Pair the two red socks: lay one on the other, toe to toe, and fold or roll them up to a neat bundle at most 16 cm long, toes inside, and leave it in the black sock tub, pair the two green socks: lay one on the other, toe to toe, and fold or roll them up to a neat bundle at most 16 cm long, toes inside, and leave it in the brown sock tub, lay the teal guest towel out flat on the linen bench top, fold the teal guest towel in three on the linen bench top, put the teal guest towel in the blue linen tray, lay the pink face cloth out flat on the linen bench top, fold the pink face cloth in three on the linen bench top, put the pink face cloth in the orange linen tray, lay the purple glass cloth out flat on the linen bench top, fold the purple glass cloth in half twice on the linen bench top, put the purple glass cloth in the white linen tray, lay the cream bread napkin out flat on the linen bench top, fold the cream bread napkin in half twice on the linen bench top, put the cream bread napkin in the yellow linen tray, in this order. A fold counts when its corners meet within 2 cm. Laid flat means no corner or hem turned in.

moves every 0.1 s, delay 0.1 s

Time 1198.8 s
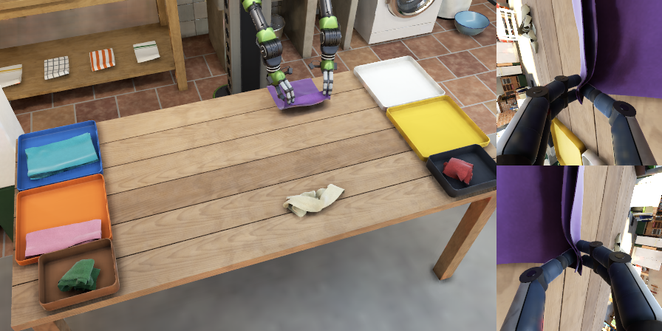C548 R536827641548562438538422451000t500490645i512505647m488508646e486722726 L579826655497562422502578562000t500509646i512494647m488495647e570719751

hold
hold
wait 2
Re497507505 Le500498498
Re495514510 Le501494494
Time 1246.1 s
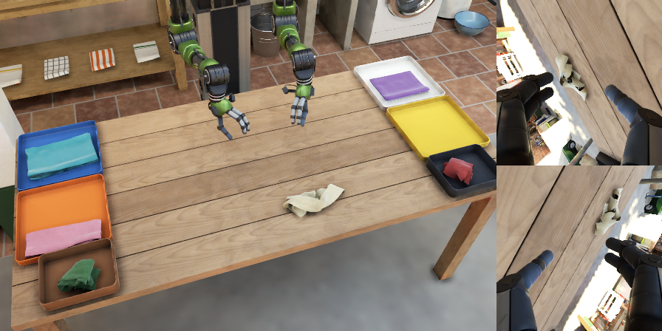C548 R481804568554572456570433476072t500455646i512544647m488544647e425766665 L542803582485570430541569560072t500545646i512457647m488456647e530766696

R487466480489474512500 L519467474497526484500
R490466480489473513500 L518468474498526483500
R494465482490472514500 L518469475499525482500
R497466483491472515500 L517470475500525482500
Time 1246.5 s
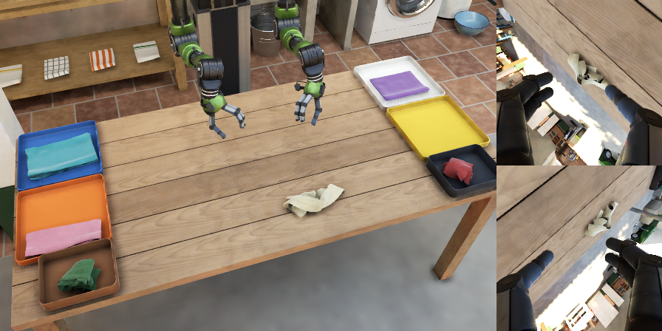C548 R477793561557574463581441506072t500455646i512544647m488544647e427766660 L548793574478571433568560542072t500545646i512456647m488456647e532765687

R500467484492472515500 L517470476501524482500
R504468484492472516500 L516471475503524482500
R506469484493472516500 L516472475504523482500
R508470484493473517500 L516472475505523482500
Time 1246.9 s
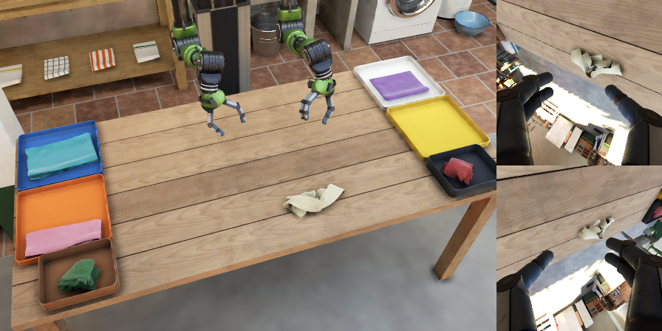C548 R477783556554580474582457537072t500455646i512544647m488544647e431765652 L554784566475577441587544521072t500545646i512456647m488456647e535762676

R508470483494473518500 L515473475506523482500
R509470482495473518500 L515473475508523482500
R510470482496473519500 L514474474509522482500
R511471481497473520500 L514474474511522482500
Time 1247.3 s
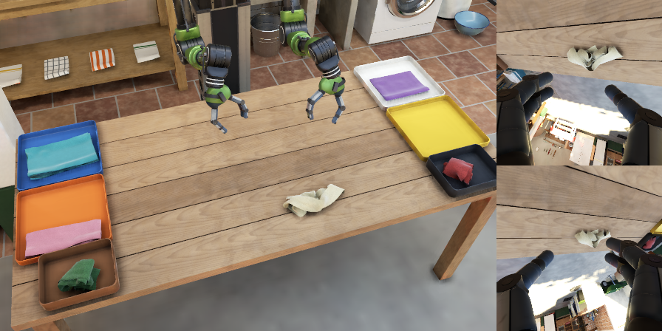C548 R480774550544588483573476563072t500455646i512544647m488544647e436762641 L559776558478586454597525500072t500545646i512456647m488456647e537757663

R512471480498474520500 L514475473512522482500
R514471480499474521500 L514475473514522483500
R514471480500475521500 L514476474515521483500
R515472480501475522500 L513476474517521484500
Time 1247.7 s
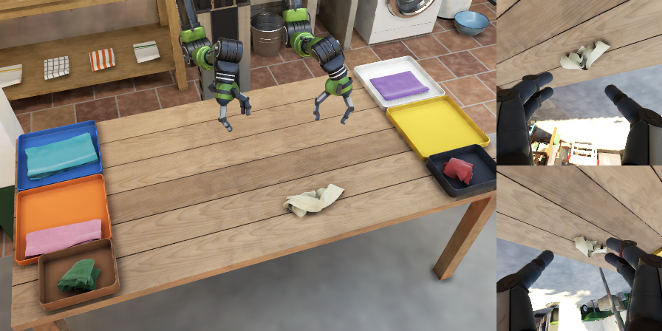C548 R484765544526596492555492583072t500455646i512544647m488544647e444756630 L564768549486595472597508478072t500545646i512456647m488456647e539749649

R515474481502477521500 L512478476519520485500
R513479485503481518500 L510481480518517488500
R510484489503486513500 L507486485515513491500
R505490494502492508500 L504491492
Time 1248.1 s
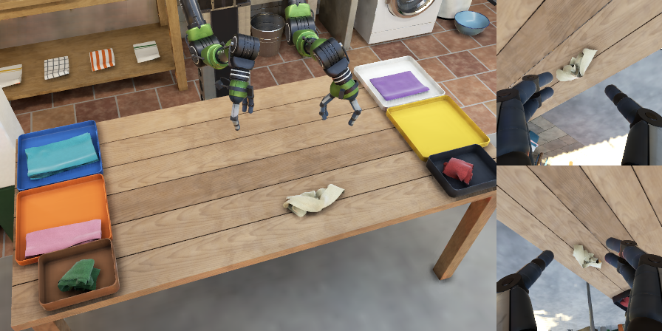C548 R488758538505600498534500594072t500455646i512544647m488544647e453748620 L568762542497600494591500459072t500545646i512456647m488456647e540737635

L501495497504504497500
hold
hold
L500499501500500500500
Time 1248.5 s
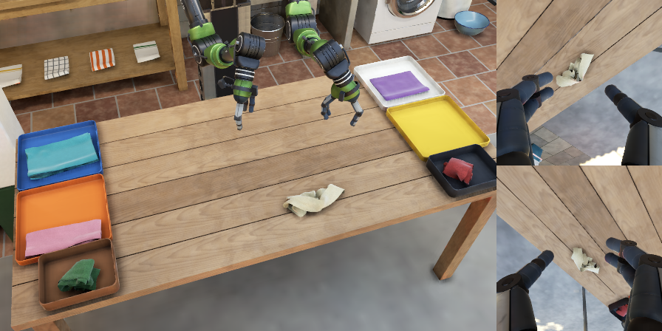C548 R489756537500600500530500596072t500455646i512544647m488544647e455745617 L569761540500600500589500454072t500545646i512456647m488456647e540732630

hold
hold
hold
R500502502 L500502502
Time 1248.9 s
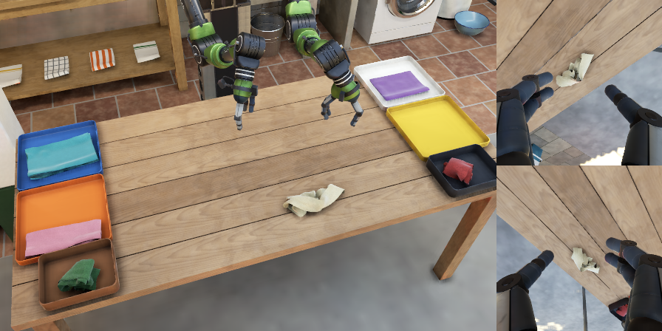C548 R489756536500600500530500596072t500455646i512544647m488544647e455745617 L569761540500600500589500454072t500545646i512456647m488456647e540732630

R500506502e501506499 L499506502e501505498
R500513502e501513498 L499512502e500512498
R499519501e501520498 L499519501e501519497
R500525501e501524498 L500525501e501523498
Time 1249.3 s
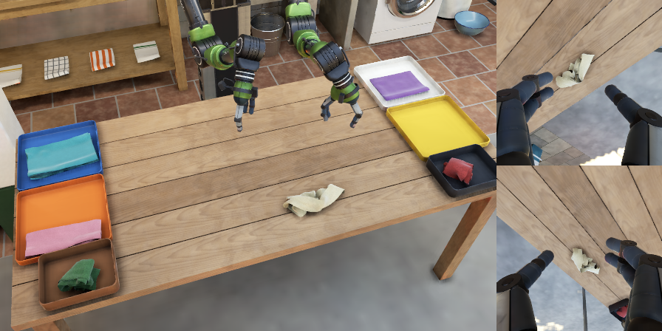C548 R489759537500600500530500595072t500455646i512544647m488544647e455747617 L569764540500600500589500454072t500545646i512456647m488456647e540733630

R499531500e500527500 L500531501e500526499
R500533501e499528501 L500533501e500527500
R499531501e500528500 L500531501e500526499
R499529502e500527499 L499528502e500526498
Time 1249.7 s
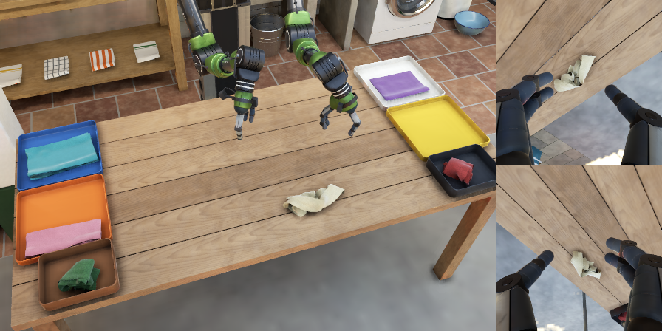C548 R489769536500600500530500595072t500455646i512544647m488544647e455756617 L569774540500600500589500454072t500545646i512456647m488456647e540742630

R499526502e501526498 L499526502e500525498
R500527501e501526498 L499526501e500525498
R500527501e501526498 L500527501e501525498
R500527501e501526498 L500527501e501525498
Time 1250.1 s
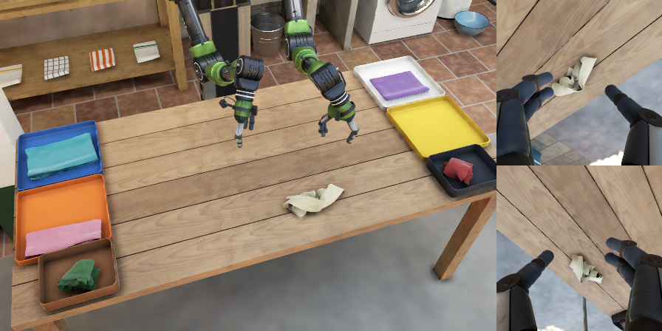C548 R489778537500600500530500595072t500455646i512544647m488544647e455765617 L569783540500600500589500454072t500545646i512456647m488456647e540751631

R500526501e501526498 L500526501e501525498
R499526501e501526498 L500526501e501525498
R499526501e501526498 L499525501e500525498
R499526501e501526498 L499526502e500526498
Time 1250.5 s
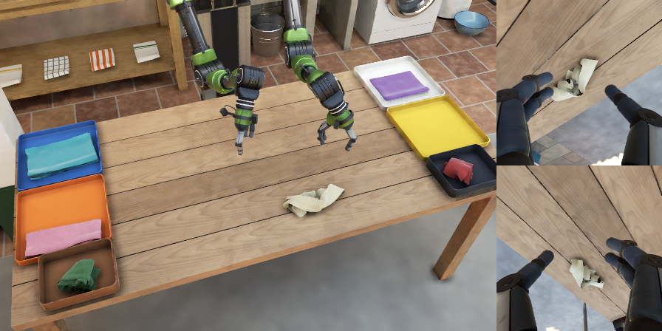C548 R489787537500600500530500595072t500455646i512544647m488544647e455774617 L569792540500600500589500454072t500545646i512456647m488456647e540760630

R500527501e501527499 L499527502e500526498
R500527501e501527499 L500527502e501526498
R500528501e501527499 L500528501e501526498
R500527501e501527498 L500526501e501526498
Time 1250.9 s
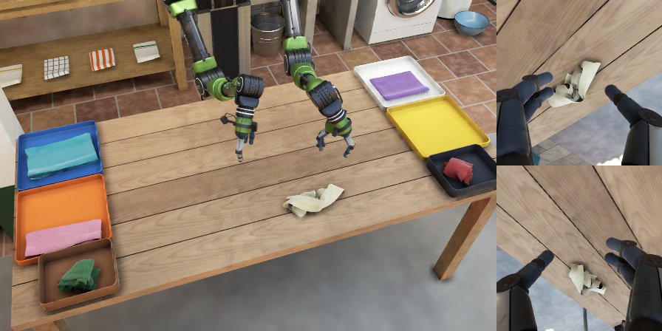C548 R489795537500600500530500595072t500455646i512544647m488544647e455782617 L569800540500600500589500454072t500545646i512456647m488456647e540769631

R499527501e501527498 L500527501e501526498
R499527501e501527498 L500526501e500526498
R499527501e501527499 L500527501e500526498
R500525501e501526498 L499525501e500525498
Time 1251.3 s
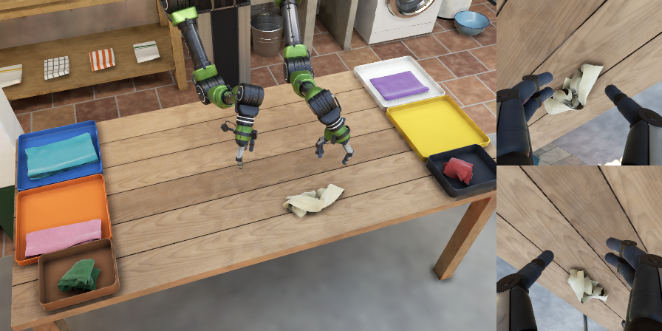C548 R489805536500600500530500595072t500455646i512544647m488544647e455792617 L569809540500600500589500454072t500545646i512456647m488456647e540778630

R500521501e502525497 L499521501e500524497
R500515501 L499515501
Re501511497 Le501510498
hold
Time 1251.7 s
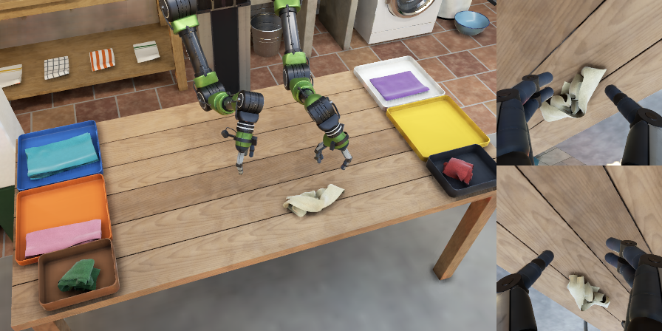C548 R489811536500600500530500595072t500455646i512544647m488544647e455800617 L569816540500600500589500454072t500545646i512456647m488456647e540786630

L500501502
hold
hold
L502500502500497502500t500493500i500507500m500507500
L504500503499493503500t500488500i500512500m500512500
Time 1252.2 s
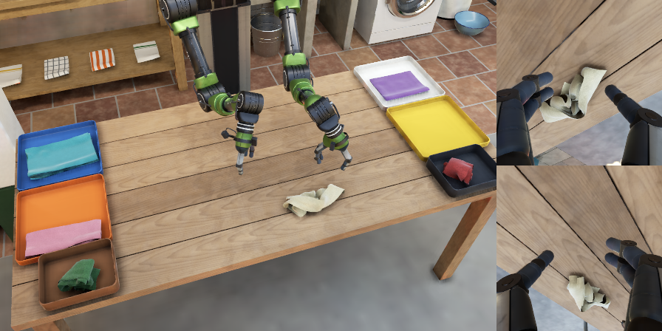C548 R489812537500600500530500595072t500455646i512544647m488544647e455801617 L569816540500600500589500454072t500545646i512456647m488456647e540787630

L507500504498488506500t500488500i500512500m500512500
L509501505497484508500i500507500m500507500
L510501506497482509500t500493499i500506499m500506499
L510502506497481509500t500497500i500503500m500503500
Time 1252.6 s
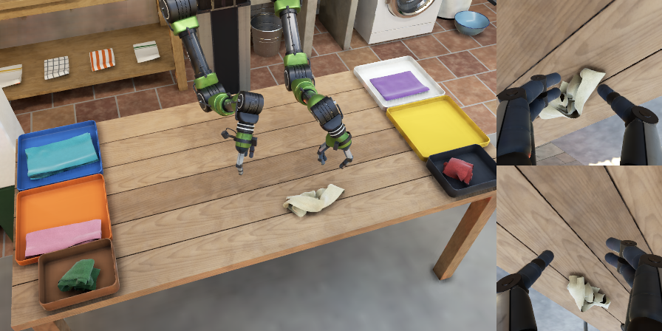C548 R489812536500600500530500595072t500455646i512544647m488544647e455801617 L571817541495600498593504464049t500534646i512467647m488467647e542787630

L510502505497481509500t500493498i500506499m500506499
L510503505497481510500t500483495i500513497m500513497
L509503504497481510500t500496499i500503499m500503499
L509504505498481510500t500504502i500498501m500498501
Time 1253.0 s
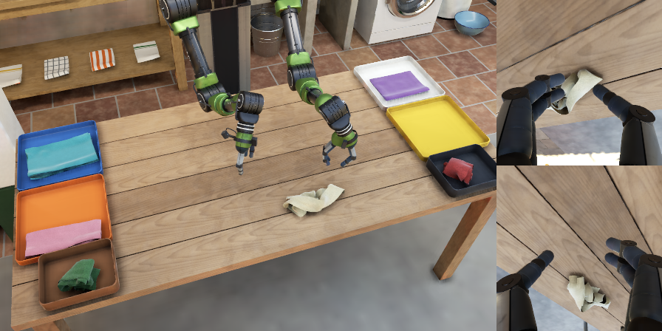C548 R489812536500600500530500595072t500455646i512544647m488544647e455801617 L574818542485599492598513484033t500525644i512474646m488474646e546786630

L508504504498481510500t500509503
L508505504498481510500
L507505504497480510500
L507506504497480509500
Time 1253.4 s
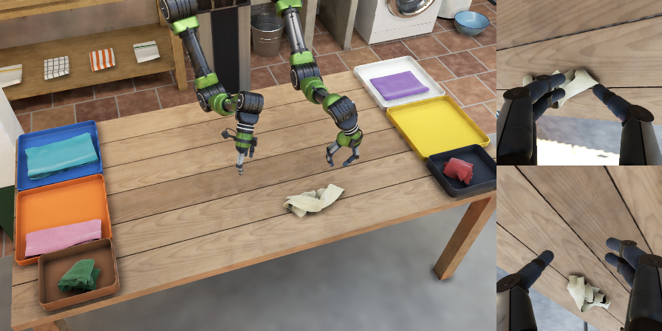C548 R489812537500600500530500595072t500455646i512544647m488544647e455801617 L577819543477596485597524504038t500528645i512473647m488473646e549786631

L506507504497481509500
L505507503497481509500
L504507503497481510500
L504508502497481510500
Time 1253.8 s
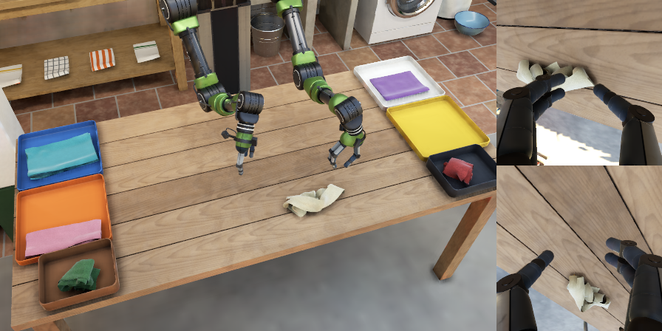C548 R489812537500600500530500595072t500455646i512544647m488544647e455801617 L579821544471593476591534524039t500528645i512473647m488473647e552787632

L503508502497481510500
L502509501498481510500
L502509501498481510500
L501510500497481510500
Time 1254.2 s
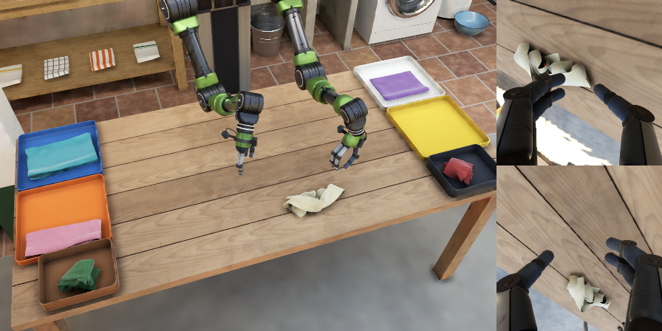C548 R489812537500600500530500595072t500455646i512544647m488544647e455801617 L580824544467588466580545541039t500529645i512473647m488473647e554788634

L501512499497481509500
L502514498497480509500
L502517496497480510500
L502520495497481510500
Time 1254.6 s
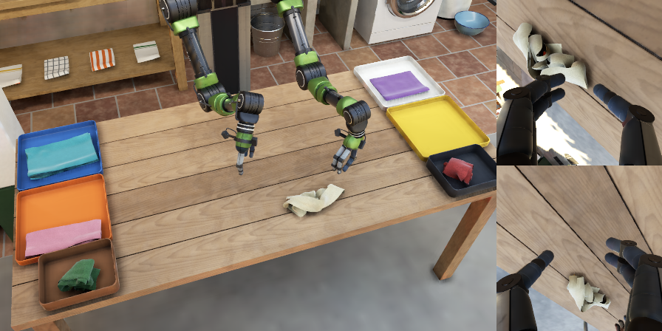C548 R489812537500600500530500595072t500455646i512544647m488544647e455801617 L580828543467584457564554555039t500529645i512473647m488473647e556789636

L502520495497482509500
L502519495498484508500
L502515496498486507500
L501512497498489505500
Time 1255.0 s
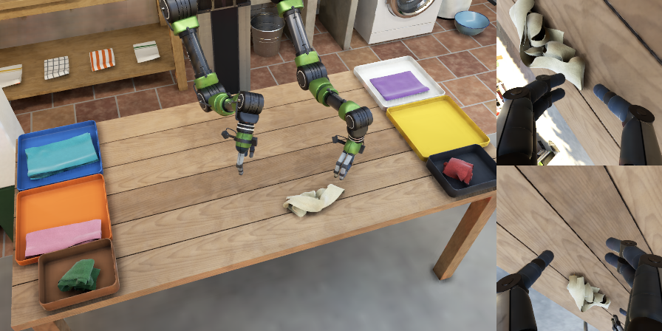C548 R489812537500600500530500595072t500455646i512544647m488544647e455801617 L581835541468579447546562564039t500529645i512473647m488473647e557791638

hold
hold
L499501500500499501500
hold
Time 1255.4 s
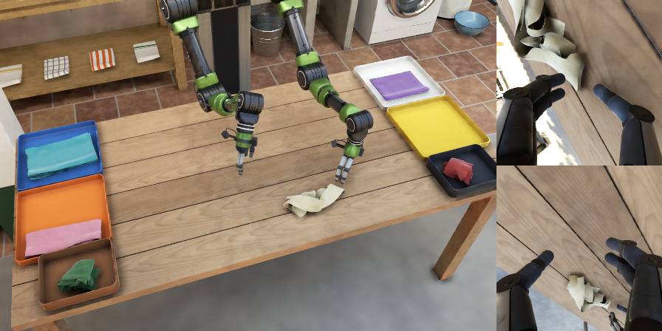C548 R489812537500600500530500595072t500455646i512544647m488544647e455801617 L582838540470577443537564567039t500529645i512473647m488473647e557791639

hold
hold
L499500498
L498501495
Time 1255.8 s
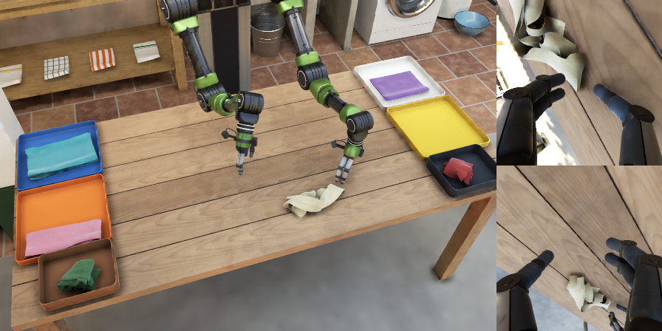C548 R489812537500600500530500595072t500455646i512544647m488544647e455801617 L582838540469576443536564567039t500529645i512473647m488473647e557791638

L496503491
L494504488
L493503486
L492502485
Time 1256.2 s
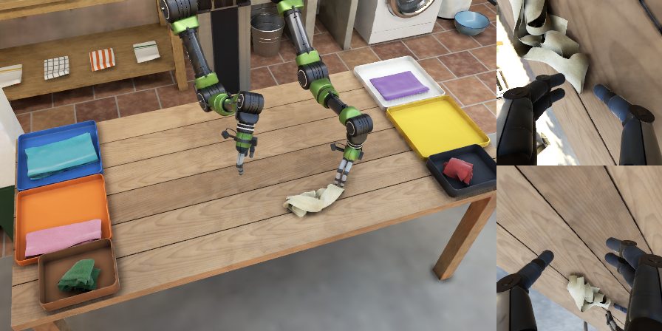C548 R489812537500600500530500595072t500455646i512544647m488544647e455801617 L581839536469576443536564567039t500529645i512473647m488473647e557789636

L492500485
L491500485
L492499488
L493499492
